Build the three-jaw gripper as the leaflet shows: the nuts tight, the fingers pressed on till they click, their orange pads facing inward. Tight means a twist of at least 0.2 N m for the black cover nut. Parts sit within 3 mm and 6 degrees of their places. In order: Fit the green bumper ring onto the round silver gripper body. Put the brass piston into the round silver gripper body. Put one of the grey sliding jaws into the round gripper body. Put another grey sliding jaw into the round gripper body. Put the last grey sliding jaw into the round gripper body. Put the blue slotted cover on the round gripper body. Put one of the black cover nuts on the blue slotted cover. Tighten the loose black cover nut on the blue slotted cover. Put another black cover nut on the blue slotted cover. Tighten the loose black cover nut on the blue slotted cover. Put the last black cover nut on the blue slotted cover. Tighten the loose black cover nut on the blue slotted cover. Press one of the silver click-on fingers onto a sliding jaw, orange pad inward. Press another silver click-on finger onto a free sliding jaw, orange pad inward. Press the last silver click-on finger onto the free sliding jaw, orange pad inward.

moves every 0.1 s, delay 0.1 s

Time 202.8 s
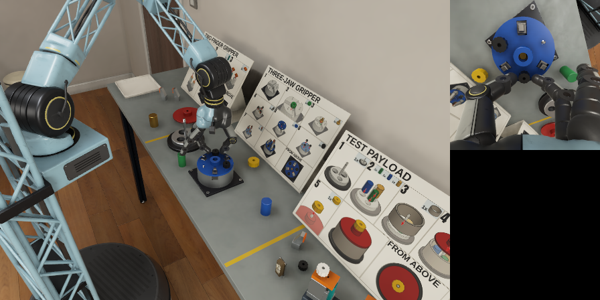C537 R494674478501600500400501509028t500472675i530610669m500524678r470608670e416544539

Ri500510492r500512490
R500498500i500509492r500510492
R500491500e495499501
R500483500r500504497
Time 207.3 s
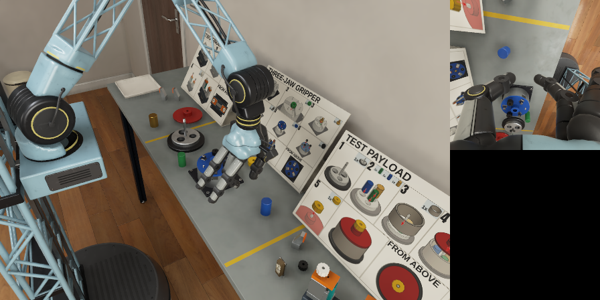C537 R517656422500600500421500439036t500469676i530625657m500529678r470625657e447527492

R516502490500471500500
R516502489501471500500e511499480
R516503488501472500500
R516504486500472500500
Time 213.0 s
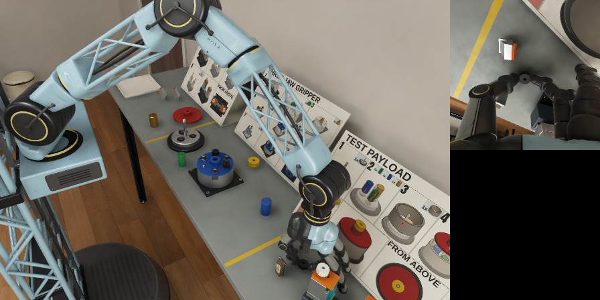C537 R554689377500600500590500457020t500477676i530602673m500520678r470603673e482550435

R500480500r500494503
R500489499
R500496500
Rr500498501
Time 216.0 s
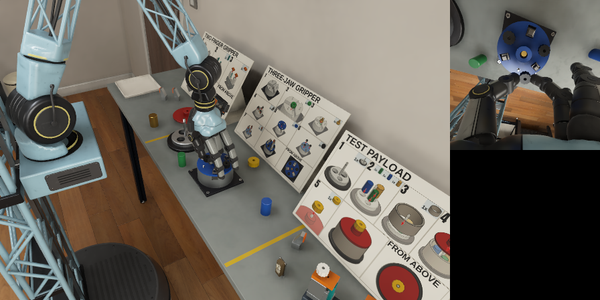C537 R486668460500600498571499430018t500478675i530597676m500520678r470595676e419506478

Rt500508497i500499500m500487495r500499500
R500500500t500505498m500491497
Ri500499500
Ri500499500
Rr500501500
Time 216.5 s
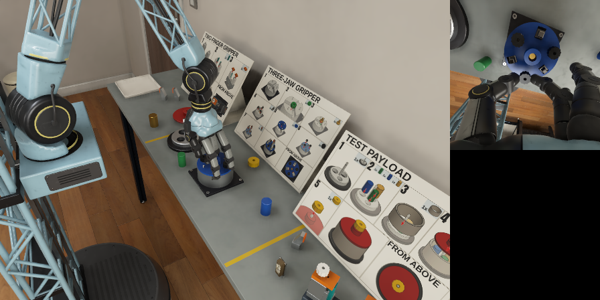C537 R484670462499600498571499429020t500477675i530595676m500520678r470594677e419506479

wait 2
R500503498501500501500
R500506496
R500508496
R499508499500500501500
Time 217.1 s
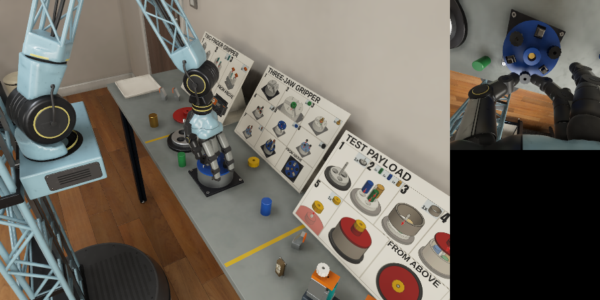C537 R485671461498600499571500429020t500477675i530595676m500520678r470595677e421507478

R499507500
R500506499
R500504499
hold
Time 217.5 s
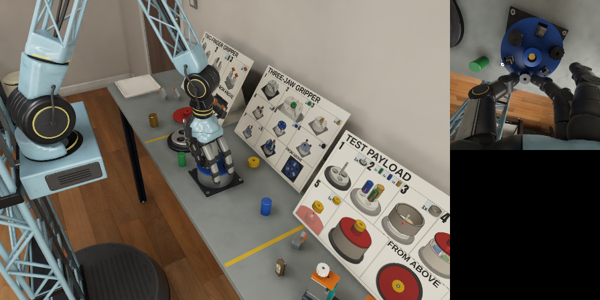C537 R484674461498600499571501429020t500477675i530595676m500520678r470595677e424508479

hold
R500500500500518500500
R500500500500536500500
R500501501500544500500t500507498m500490497
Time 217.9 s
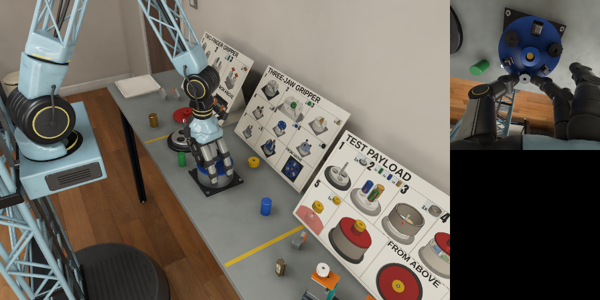C537 R484674461498600499558501419019t500477675i530595676m500520678r470595677e425509480

R500500500500544500500t500508498m500488496
R500500500500545500500t500509497m500486495
R500500500500542500500t500508497m500489496
R500500500500526500500t500503499m500496499
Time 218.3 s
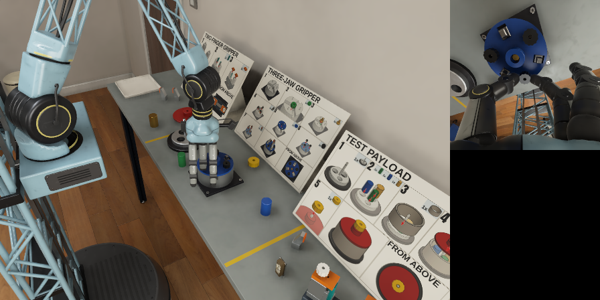C537 R484674461498600501498501400019t500477676i530595676m500519678r470595677e424511487

R500500500500510500500t500499500m500501500
hold
Rt500499500m500501500
Rt500499500m500501500
R500500499t500497500m500503500
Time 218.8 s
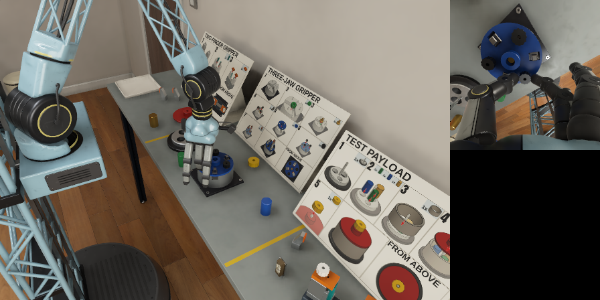C537 R484674461498600502482501402023t500475676i530595676m500521678r470595677e423512490

Rt500496500m500503500
Rt500497500
R500496500500500499500t500502500i500511494m500499500r500511494e495499502
R500490500499500498500i500517491r500517491
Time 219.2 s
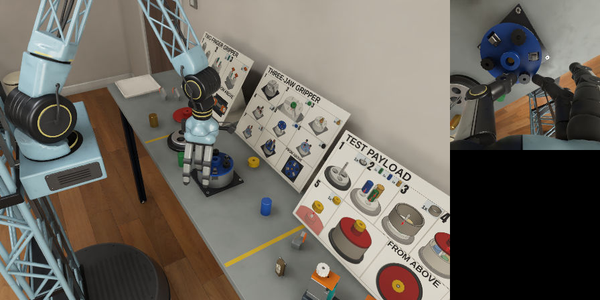C537 R484674461498600502482501402029t500472676i530595676m500524678r470595676e424512490

R500489500499492498500i500517490m500499500r500519489
R500494500499478499500t500501500i500515490r500516489
R501499500500464499500i500513490r500512491
R501500500500453500500i500510492r500509492
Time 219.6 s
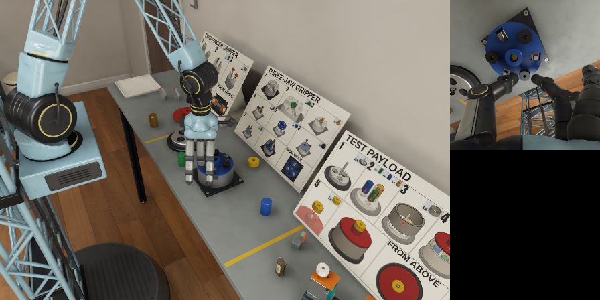C537 R484671461500600500503500400025t500475676i530615664m500523678r470617664e420510488

R500499500500448500500i500507495
R500500501500447500500r500503497
R500500501500447500500
R500499500500447500500
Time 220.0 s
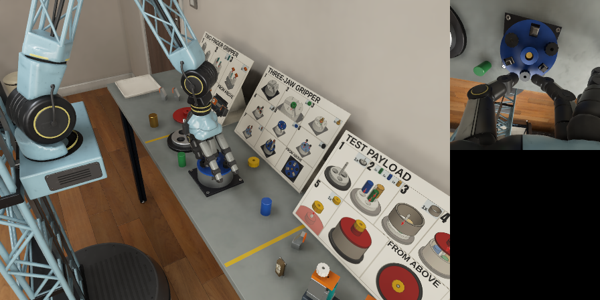C537 R484671461500600500569500428025t500475676i530625657m500523678r470624658e421507478

R500499500500448500500
R500500499500449500500
R500500500500450500500e502497484
R501499500501450500500
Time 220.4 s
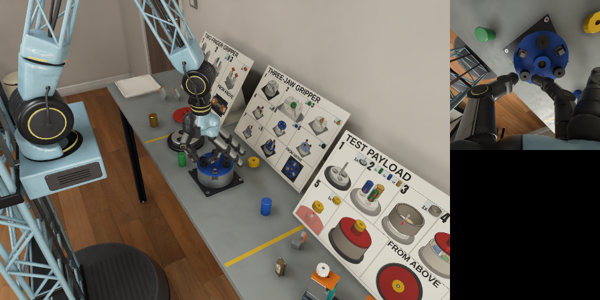C537 R484671461500600500600500495025t500475676i530624657m500523678r470624657e422505469

R500499501501449500500
R500500500500449500500
R499500500500449500500
R499500501500449500500
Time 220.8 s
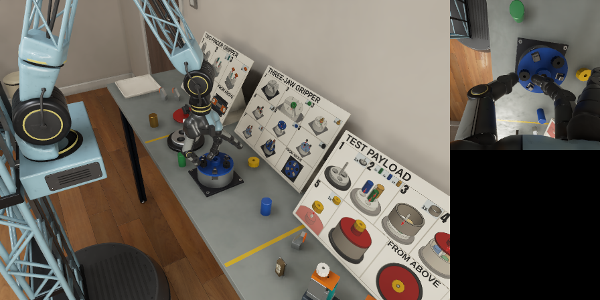C537 R485671461500600500583500556025t500475676i530624657m500523678r470624657e423504462

R500500500500449500500
R500500500500450500500e502499489
R500500500500450500500
R500500500500449500500
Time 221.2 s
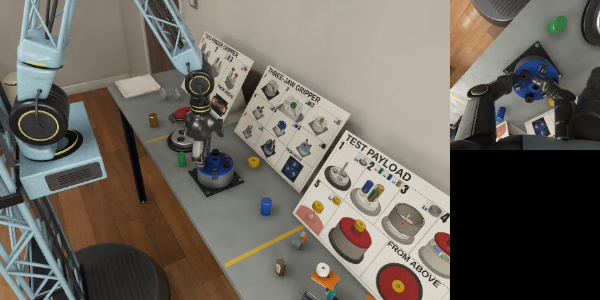C537 R484671461500600500515500599025t500475676i530624657m500523678r470624657e424503457

R500500500500449500500
R500500500500449500500
R499500500500449499500
R500500500500449500500
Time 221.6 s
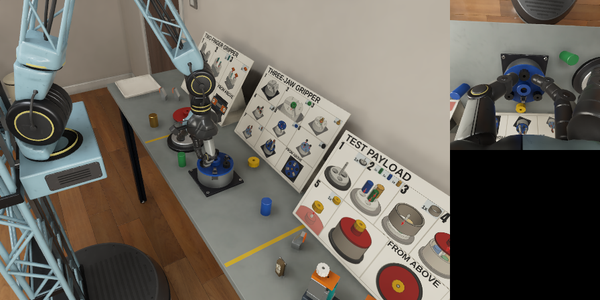C537 R484671461500600500444500583025t500475676i530624657m500523678r470624657e425503451

R500499499500450500500
R500500500500450500500
R500501500501453500500t500504500m500496500e502501489
R500502500500459500500m500495500
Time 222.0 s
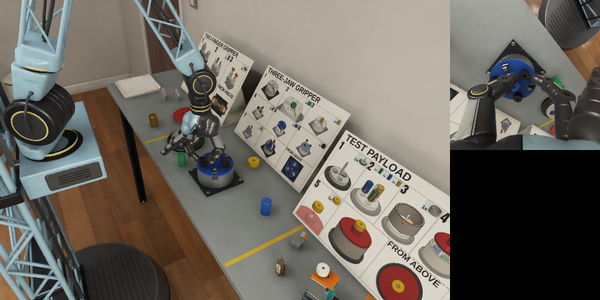C537 R484671461500600500403500524024t500475676i530624657m500523678r470624657e426503445

R500503500500473500500t500505500
R500503500t500505500m500495500e504501492
R500502500500508500500t500502500m500499500e503501494
R500501500500524500500t500504498i500499501m500493497r500498502
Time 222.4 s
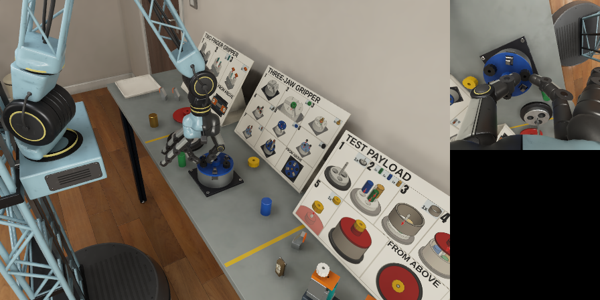C537 R484672461500600500400500493016t500480676i530624657m500519678r470624657e427504442

R500501500500538500500i500497503r500495505
R500501500500547500500t500504498i500496504m500492497r500493506
R500501500500551500500i500496504m500493498
R500501500501552500500r500498502
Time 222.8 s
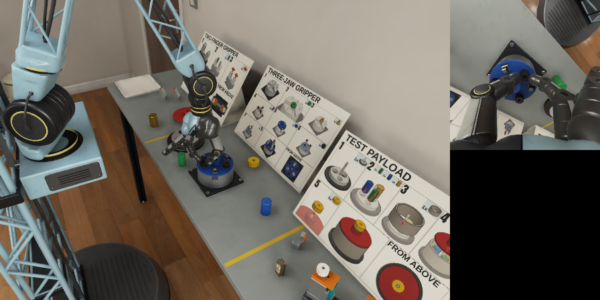C537 R484672461500600500411500546014t500480675i530621660m500517677r470619662e427504444

R500501500500552500500t500504499i500498501r500497502
R499501499500552501500
R499501500500552501500i500497502r500498501
R499502500500552500500t500505499i500495503m500495499r500498501
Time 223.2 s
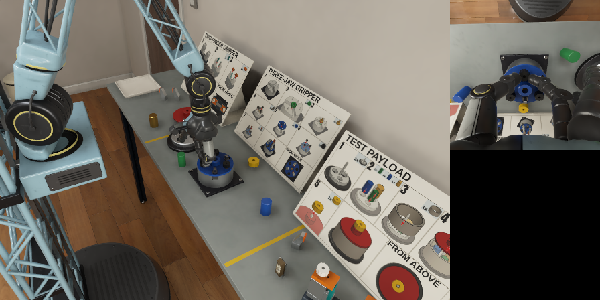C537 R484672461500600500466500594013t500480675i530618662m500516677r470615665e426504450

R499502500500552500500
R499502500500552501500
R499502500500552501500
R499502501500552501500e499502519
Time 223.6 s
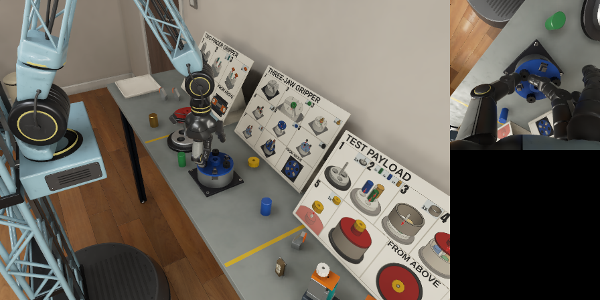C537 R485672461500600500538500593012t500480675i530613665m500516677r470613666e425504455

R499502501500552500500
R499502500500552500500
R499502500500552500500
R500502500500552500500
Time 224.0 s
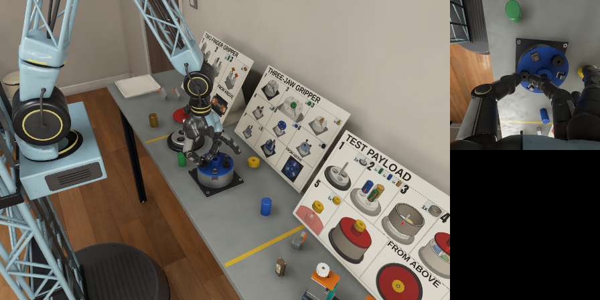C537 R485672461500600500590500543010t500482675i530613665m500515677r470613666e424504462

R500502500500552500500
R499502500500553500500
R499502499500554500500e500505522
R499503499500554500500
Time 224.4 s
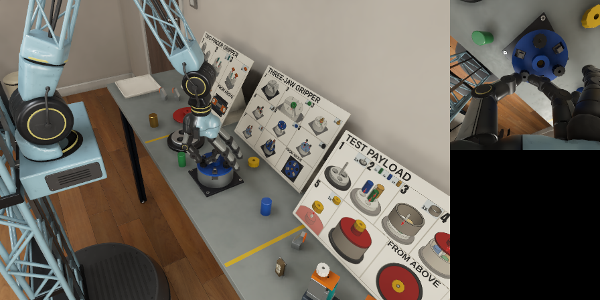C537 R485672461501600500595499470010t500482675i530613665m500515677r470613666e422505469

R499503500500554500500
R499502500500555501500
R499503500500555501500
R499503500500554500500
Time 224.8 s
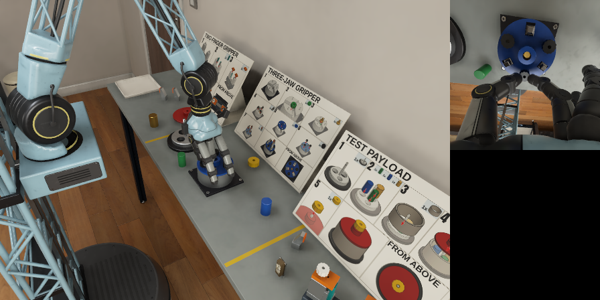C537 R485672461500600500547500412009t500482675i530613665m500515677r470613666e422507478

R499502500500554500500e497510529
R499503500500554500500
R499503501500554500500
R499503500500554500500
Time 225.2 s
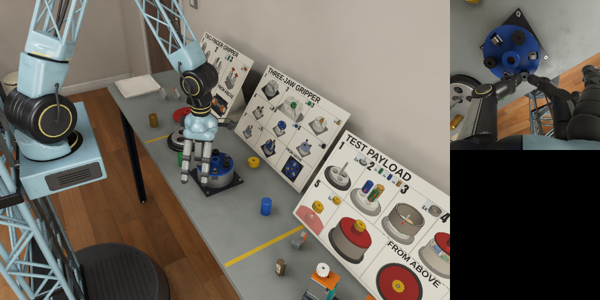C537 R484672461500600501473501404009t500482675i530613665m500515677r470613666e420510489

R499503501500554500500
R500503501500551501500
R500503500500544501500i500500501m500495499
R500503500500532500500e500515525
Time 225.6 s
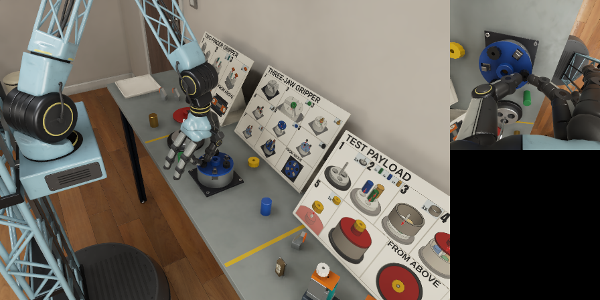C537 R484672461500600501415501447008t500482675i530613665m500514676r470613666e419516501

R500503500499517500500
Rt500503499i500498501m500494498r500498501
Rt500504499i500498501m500493498r500497502
Rt500505498i500497502m500492497r500496503
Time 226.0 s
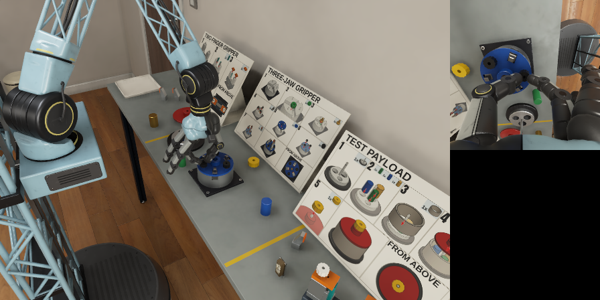C537 R484672461500600500406500467008t500483675i530612667m500514676r470612666e418520508

R500502499t500504499m500493498r500498502
R500499499t500499500i500504497m500499500r500505497
R500498499500494500500t500494501i500512491m500506501r500512491
R500499500500480500500t500492501i500514489m500511502r500514489
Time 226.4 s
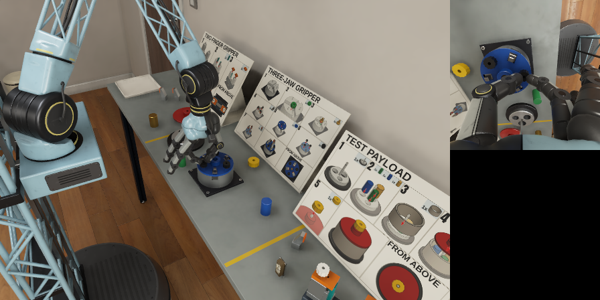C537 R484671461500600500406500466006t500483675i530613666m500513676r470613666e418519508

R501500500500466500500t500492501
R501499500501455500500t500495501m500505501
R501499500501449500500t500498500r500501499
R500499500500447500500
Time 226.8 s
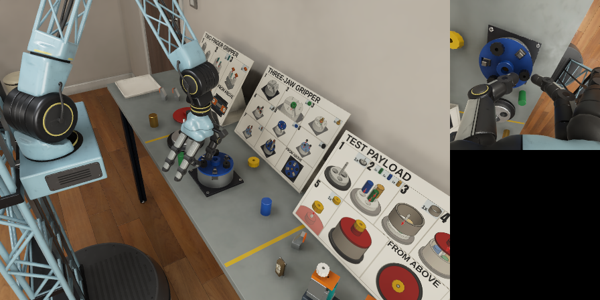C537 R484671461500600500436500423024t500475676i530625657m500523678r470625657e418515499

R500500501500447500500
R500500501500447499500
R501499500500447499500
R500499500500447500500
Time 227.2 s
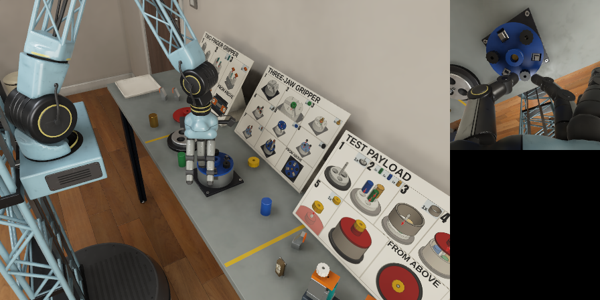C537 R484671461501600500507500400024t500475676i530625657m500523678r470624657e420509486

R500500500500447500500
R500500500500447500500
R500499499500447500500e503495481
R500499500500447500500
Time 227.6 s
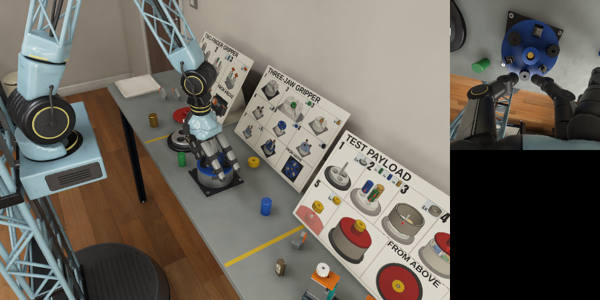C537 R484671461501600500575499434024t500475676i530625657m500523678r470624657e421506475

R500500501500448500500
R500500500500449500500
R500500500500450500500
R500500500500450500500
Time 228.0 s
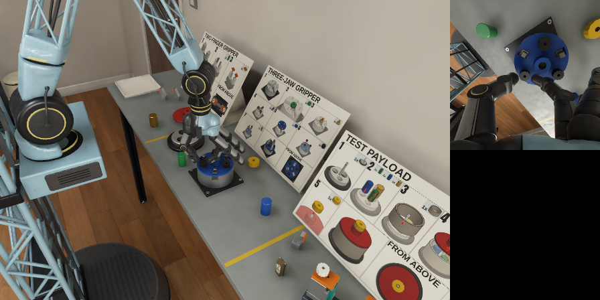C537 R484671461501600500600499503024t500475676i530625657m500523678r470624657e422504468

R500500500500450501500
R500500500500449500500
R500500501500449500500
R500500500500449500500
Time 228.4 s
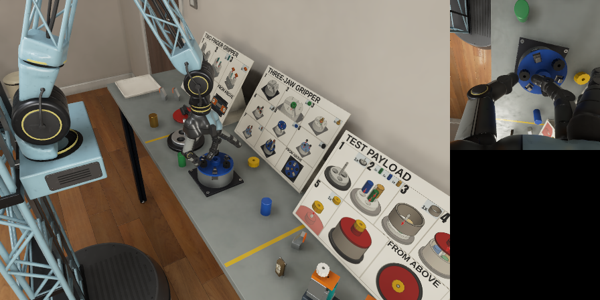C537 R484671461500600500572500569024t500475676i530625657m500523678r470625657e423504461

R500499500500450500500e501500488
R500499500500450500500
R500500500500449500500
R500500500500449500500
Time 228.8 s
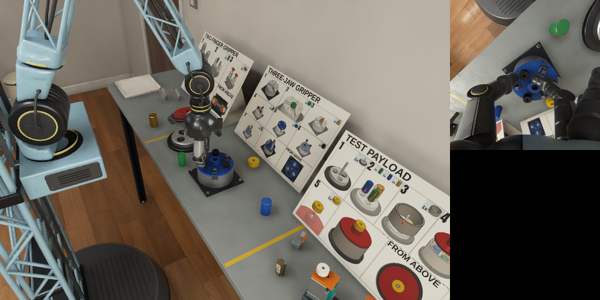C537 R484671461500600500508500600024t500475676i530625657m500523678r470625657e424503455

R500500500500449500500
R499500500500450500500
R499500500500450500500
R500500500500449500500
